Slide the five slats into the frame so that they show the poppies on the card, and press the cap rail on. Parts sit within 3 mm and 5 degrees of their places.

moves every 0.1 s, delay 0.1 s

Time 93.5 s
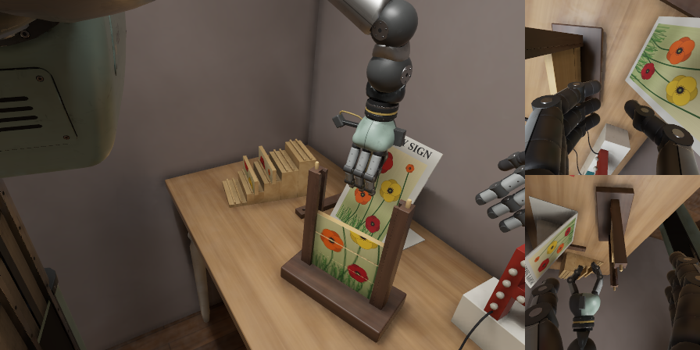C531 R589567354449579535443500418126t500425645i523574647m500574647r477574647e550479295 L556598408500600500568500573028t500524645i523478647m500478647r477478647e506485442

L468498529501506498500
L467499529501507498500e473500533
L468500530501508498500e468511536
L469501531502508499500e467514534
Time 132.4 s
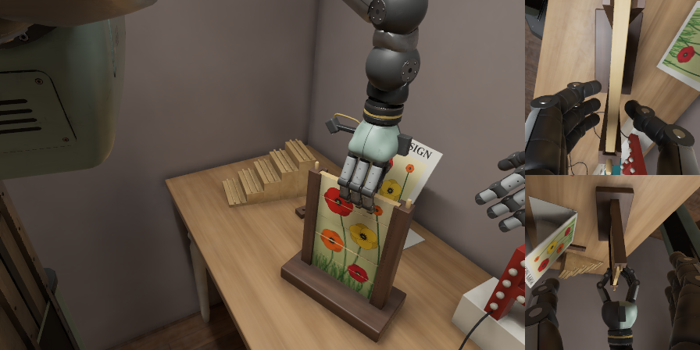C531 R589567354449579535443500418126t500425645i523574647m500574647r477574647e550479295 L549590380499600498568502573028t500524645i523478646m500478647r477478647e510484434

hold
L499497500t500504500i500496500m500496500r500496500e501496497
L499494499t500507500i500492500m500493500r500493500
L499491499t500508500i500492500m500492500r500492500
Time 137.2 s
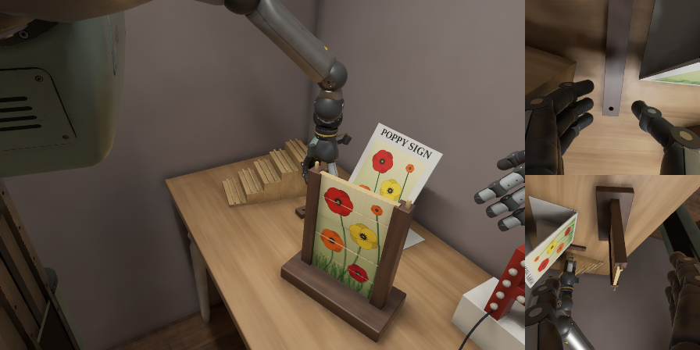C531 R589567354449579535443500418126t500425645i523574647m500574647r477574647e550479295 L544636460500600499549499413045t500532645i523470647m500469647r477469647e488511462

L499516499e503520491
L499513500e501518492
L498510500
L499506499
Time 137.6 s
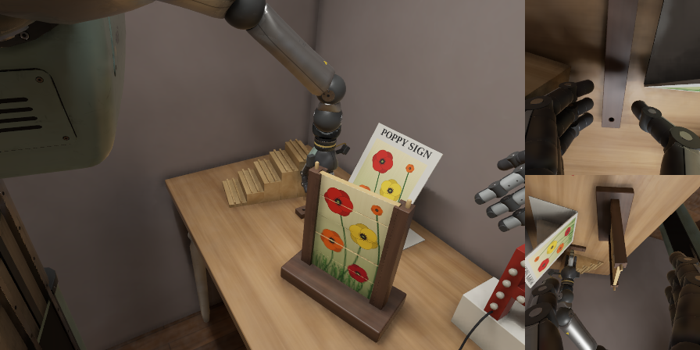C531 R589567354449579535443500418126t500425645i523574647m500574647r477574647e550479295 L544644460500600499549499413045t500532645i523470647m500469647r477469647e489518459

L498505499
hold
hold
hold
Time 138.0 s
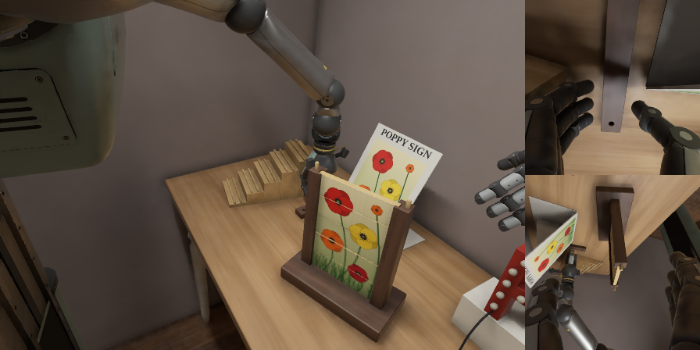C531 R589567354449579535443500418126t500425645i523574647m500574647r477574647e550479295 L544646460500600499549499413045t500532645i523470647m500469647r477469647e489520457

hold
hold
L499498498
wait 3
L499500499
L499503499
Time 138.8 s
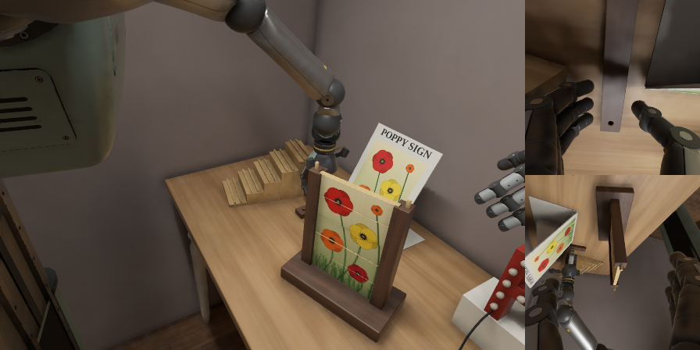C531 R589567354449579535443500418126t500425645i523574647m500574647r477574647e550479295 L544645460500600499549499413045t500532645i523470647m500469647r477469647e489520457

L499504499
L499504499
L499504498
L499505498
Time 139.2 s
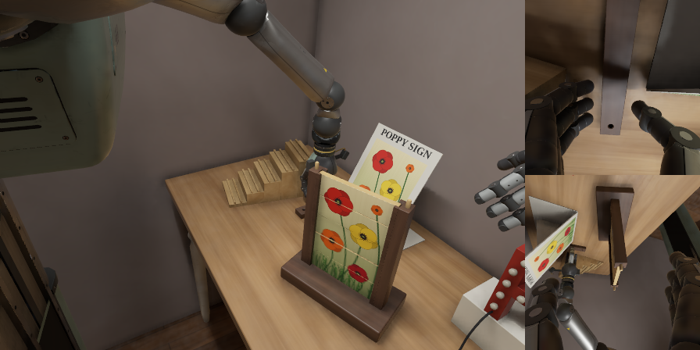C531 R589567354449579535443500418126t500425645i523574647m500574647r477574647e550479295 L544647460500600499549499413045t500532645i523470647m500469647r477469647e490521456

L499505499
L499504499
L499504499
L499504500
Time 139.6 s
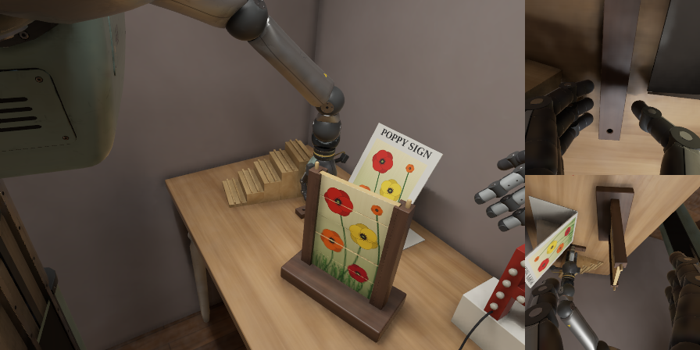C531 R589567354449579535443500418126t500425645i523574647m500574647r477574647e550479295 L544650460500600499549499413045t500532645i523470647m500469647r477469647e490524455

L498504499
L499503499
L499503499
L499503499
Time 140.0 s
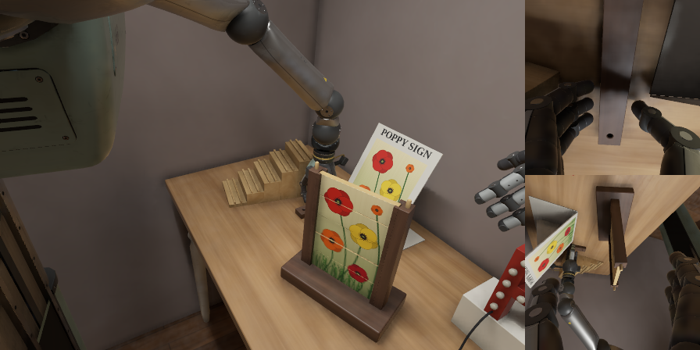C531 R589567354449579535443500418126t500425645i523574647m500574647r477574647e550479295 L544652460500600499549499413045t500532645i523470647m500469647r477469647e491526453

L499502499
L499501499
hold
hold
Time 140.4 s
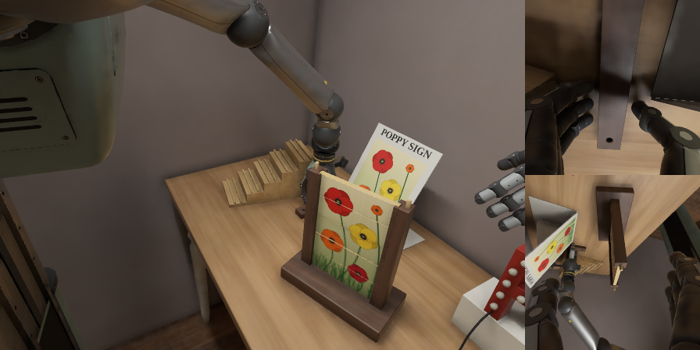C531 R589567354449579535443500418126t500425645i523574647m500574647r477574647e550479295 L544654460500600499549499413045t500532645i523470647m500469647r477469647e491527452

hold
L499499500r500501500
L498500500t500496499i500502499m500502499r500503499
Lt500499500i500501500m500501500r500502500
Lt500496500i500504500m500505500r500505500
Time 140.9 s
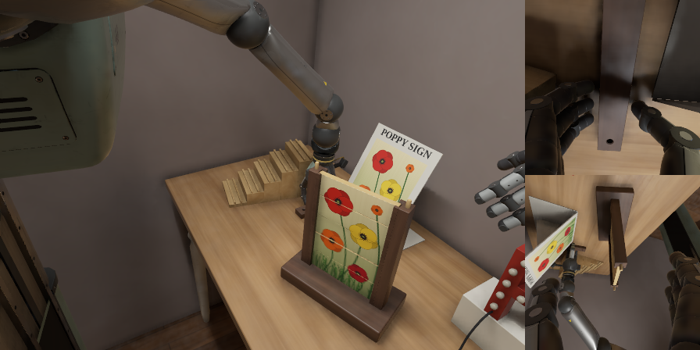C531 R589567354449579535443500418126t500425645i523574647m500574647r477574647e550479295 L544654460500600499549499413043t500531644i523471646m500470646r477471647e491527452

L499498499t500496500r500505500
Li500504500m500505500r500505500
Lt500496500i500504500m500505500r500505500
Lt500496500i500504500m500505500r500505500
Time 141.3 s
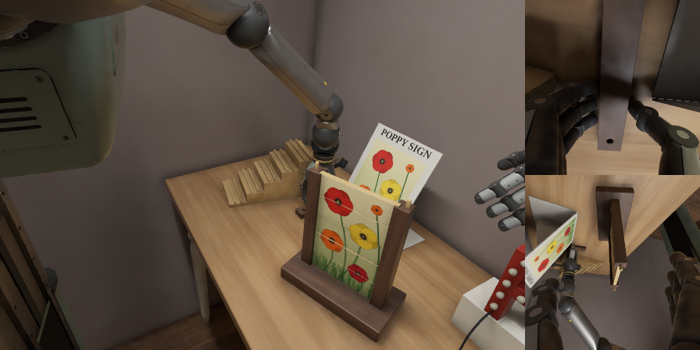C531 R589567354449579535443500418126t500425645i523574647m500574647r477574647e550479295 L544654460500600499549499413035t500528645i523474646m500475646r477476647e491527452

Lt500496500i500504500m500504500r500505500
Lt500501500i500504500m500500501r500500499
Li500504500m500499500
Lt500495499i500501500m500503499r500504499
Lt500486497i500504499m500507498r500508499
Lt500480493i500508497m500510497r500511497
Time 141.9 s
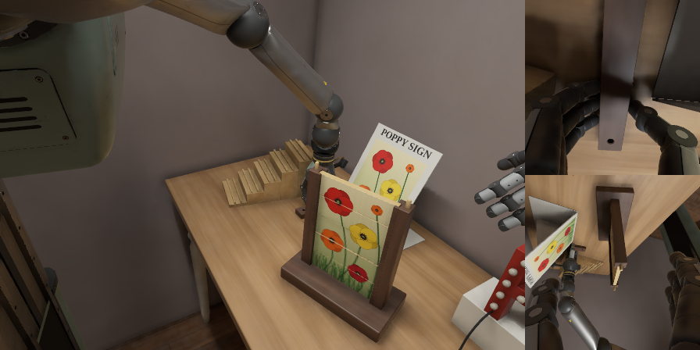C531 R589567354449579535443500418126t500425645i523574647m500574647r477574647e550479295 L544654460500600499549499413031t500527645i523478647m500478647r477478646e491527452

Lt500480493i500509497m500510497r500511497
Li500509497m500511497r500512497
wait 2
L499497499
L499496499
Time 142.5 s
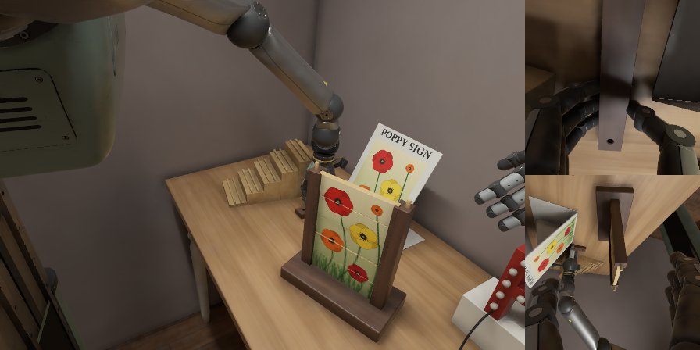C531 R589567354449579535443500418126t500425645i523574647m500574647r477574647e550479295 L544654460500600499549499413029t500525644i523478646m500478646r477479647e491527452

L499493499
L498490499
L498487500
L498485499
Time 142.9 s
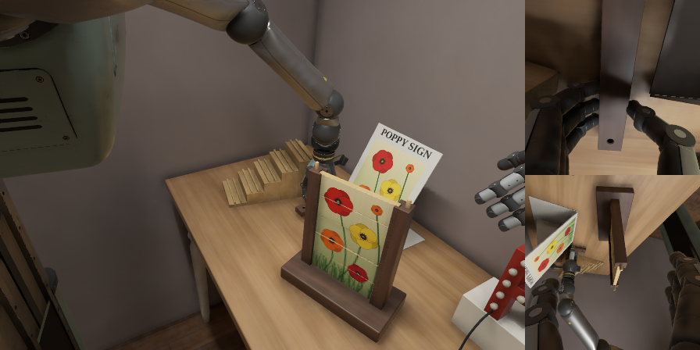C531 R589567354449579535443500418126t500425645i523574647m500574647r477574647e550479295 L544651460500600499549499413029t500525644i523478646m500478646r477479647e491525454

L499482500
L499480500
L499479498
L499477498
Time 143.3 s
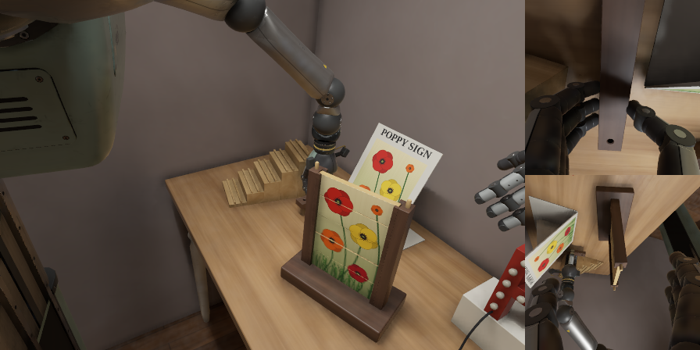C531 R589567354449579535443500418126t500425645i523574647m500574647r477574647e550479295 L544644460500600499549499413029t500525644i523478646m500478646r477479647e489520458

L499474499
L499471500
L501469500
L500468500
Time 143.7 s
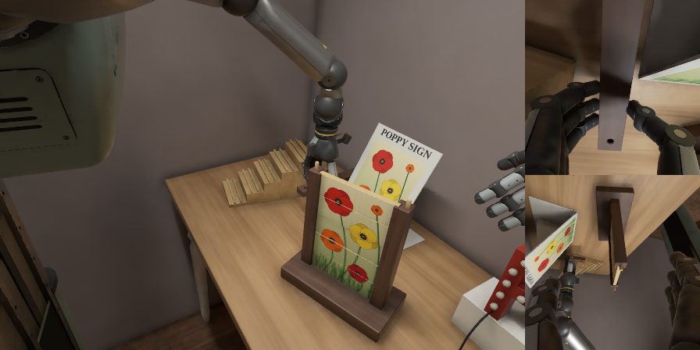C531 R589567354449579535443500418126t500425645i523574647m500574647r477574647e550479295 L544633460500600499549499413029t500525644i523478646m500478646r477479647e487512463

L499467499
L498466498
L498467498
L498467497500499501500
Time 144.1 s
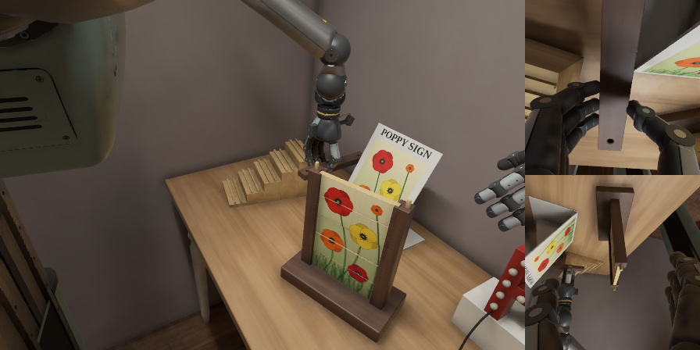C531 R589567354449579535443500418126t500425645i523574647m500574647r477574647e550479295 L544618460500600499549499413029t500525644i523478646m500479646r477479647e484503467

L498466498500493501500
L499465498500486500500m500510497r500512496
L498467498500482500500
L498467498500481500500
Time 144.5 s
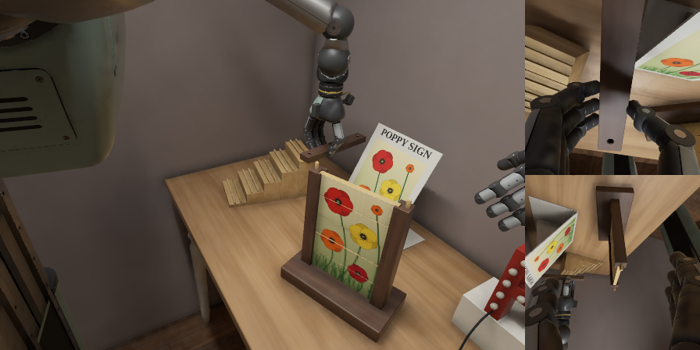C531 R589567354449579535443500418126t500425645i523574647m500574647r477574647e550479295 L544604459500600499561499421029t500525644i523478646m500478646r477479647e480496470

L498468497500482500500
L500468494500482500500
L501470489500481501500
L501471484500481501500e506483495
